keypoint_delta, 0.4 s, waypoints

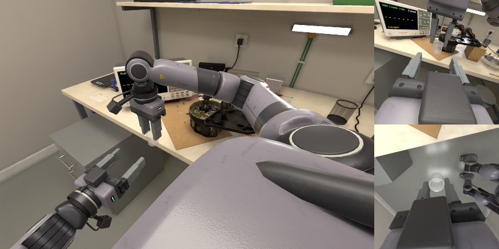R -113 338 401, -1 100 2, 81 2 -58, 39. L -162 353 305, 41 5 91, 91 -2 -41, 72. Camera 492, 0 61 79, 100 0 0

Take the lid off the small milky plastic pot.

R488493461509501492491500504 L510513525507491493510484499
